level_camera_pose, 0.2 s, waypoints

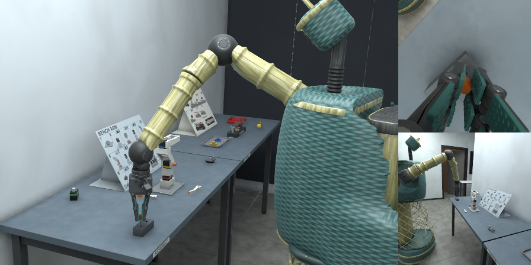R -189 685 1459, -1 100 0, -99 -1 -16, 11. Base. Camera 764, 1 25 97, 100 -3 0
R453671615499600500401499484011 B500500500

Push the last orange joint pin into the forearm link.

R453668615499600499401499484000
